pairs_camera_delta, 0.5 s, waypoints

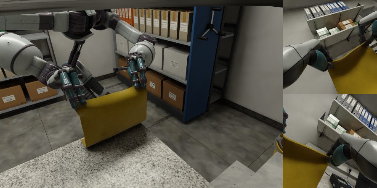R -190 26 557, 51 77 -39, 26 -57 -78, 0, tips 22 46 154, 31 64 155, 4 66 156. L -8 -33 669, 17 83 -53, -6 55 84, 0, tips 22 -46 155, 32 -63 155, 6 -66 156. Camera 1339, -3 -87 -48

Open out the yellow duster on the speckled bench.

R: position x=-7 y=+77 z=+67 rotation rx=-3.0 ry=+1.0 rz=-1.8 thumb thumb_x=+4 thumb_y=+32 thumb_z=-13 index index_x=-3 index_y=-23 index_z=-10 middle middle_x=+2 middle_y=-13 middle_z=-7 | L: position x=-4 y=+75 z=+61 thumb thumb_x=+3 thumb_y=-36 thumb_z=-15 index index_x=-4 index_y=+23 index_z=-10 middle middle_x=+0 middle_y=+14 middle_z=-7
